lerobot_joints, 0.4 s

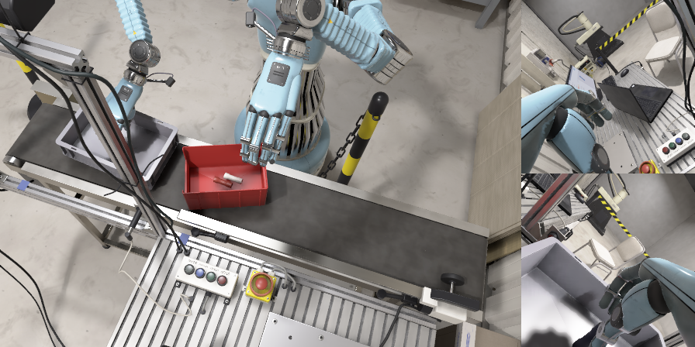R joints 80 100 -88 121 23 -44 82, 589 -371 857, 12 -18 -98, 99 -7 14, 45, tips 15 58 129, 24 119 127, 6 120 127, -12 119 123, -27 122 106. L joints 114 48 -44 77 61 -99 45, 661 77 1204, 0 0 -100, -100 0 0, 108, tips 16 -23 126, 25 -155 127, 6 -155 127, -11 -156 122, -28 -156 103. Torso joints 268. Camera 1112 204 1917, -45 -12 -89, -31 95 3
{"right_j1.pos": 80.2, "right_j2.pos": 99.6, "right_j3.pos": -88.5, "right_j4.pos": 120.9, "right_j5.pos": 23.4, "right_j6.pos": -44.0, "right_j7.pos": 82.3, "right_grip.pos": 42, "right_thumb_x.pos": 15.4, "right_thumb_y.pos": 57.7, "right_thumb_z.pos": 129.0, "right_index_x.pos": 24.3, "right_index_y.pos": 119.4, "right_index_z.pos": 127.3, "right_middle_x.pos": 6.0, "right_middle_y.pos": 120.0, "right_middle_z.pos": 127.0, "right_ring_x.pos": -11.7, "right_ring_y.pos": 119.3, "right_ring_z.pos": 122.7, "right_little_x.pos": -27.4, "right_little_y.pos": 121.9, "right_little_z.pos": 106.1, "left_j1.pos": 113.6, "left_j2.pos": 47.6, "left_j3.pos": -44.1, "left_j4.pos": 77.0, "left_j5.pos": 60.6, "left_j6.pos": -99.4, "left_j7.pos": 45.5, "left_grip.pos": 100, "left_thumb_x.pos": 16.1, "left_thumb_y.pos": -22.9, "left_thumb_z.pos": 126.4, "left_index_x.pos": 24.9, "left_index_y.pos": -155.2, "left_index_z.pos": 127.3, "left_middle_x.pos": 6.5, "left_middle_y.pos": -155.1, "left_middle_z.pos": 127.3, "left_ring_x.pos": -11.4, "left_ring_y.pos": -155.9, "left_ring_z.pos": 122.4, "left_little_x.pos": -28.0, "left_little_y.pos": -155.7, "left_little_z.pos": 103.1, "t1.pos": 267.9}

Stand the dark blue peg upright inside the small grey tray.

{"right_j1.pos": 87.3, "right_j2.pos": 104.4, "right_j3.pos": -84.1, "right_j4.pos": 123.4, "right_j5.pos": 39.3, "right_j6.pos": -46.8, "right_j7.pos": 69.7, "right_grip.pos": 40, "right_thumb_x.pos": 16.6, "right_thumb_y.pos": 59.5, "right_thumb_z.pos": 127.7, "right_index_x.pos": 24.1, "right_index_y.pos": 118.9, "right_index_z.pos": 127.7, "right_middle_x.pos": 6.0, "right_middle_y.pos": 120.8, "right_middle_z.pos": 127.0, "right_ring_x.pos": -11.7, "right_ring_y.pos": 120.6, "right_ring_z.pos": 122.3, "right_little_x.pos": -27.3, "right_little_y.pos": 123.0, "right_little_z.pos": 105.9, "left_j1.pos": 113.6, "left_j2.pos": 47.6, "left_j3.pos": -44.1, "left_j4.pos": 77.1, "left_j5.pos": 60.6, "left_j6.pos": -99.4, "left_j7.pos": 45.5, "left_grip.pos": 100, "left_thumb_x.pos": 16.1, "left_thumb_y.pos": -22.9, "left_thumb_z.pos": 126.4, "left_index_x.pos": 24.9, "left_index_y.pos": -155.2, "left_index_z.pos": 127.3, "left_middle_x.pos": 6.5, "left_middle_y.pos": -155.1, "left_middle_z.pos": 127.3, "left_ring_x.pos": -11.4, "left_ring_y.pos": -155.9, "left_ring_z.pos": 122.4, "left_little_x.pos": -28.0, "left_little_y.pos": -155.7, "left_little_z.pos": 103.1, "t1.pos": 267.9}
